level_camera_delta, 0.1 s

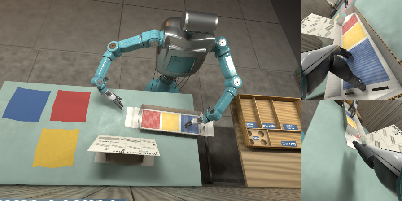R -153 1246 557, 3 100 -5, 79 -6 -61, 30, tips 56 104 75, 27 144 96, 4 154 102. L 504 1257 393, 4 100 -5, 97 -3 22, 96, tips 15 12 123, 21 -106 124, 4 -108 126. Base. Camera 2076, 11 90 42, 99 -13 0

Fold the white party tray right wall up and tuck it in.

R503517493495499497501t501500500i500500501m500499500 L504501501501500500500t500500500i500500500m500507501 B500500500
